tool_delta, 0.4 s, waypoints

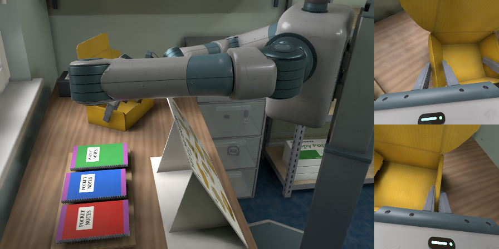R -186 686 1406, -59 76 25, 35 -3 93, 9. L -266 660 1204, -34 86 38, 36 -25 90, 36. Base. Camera 1492, 1 50 87, 100 -3 0

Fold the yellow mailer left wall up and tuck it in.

R500500501499500499491 L484494523528525517495 B500500500
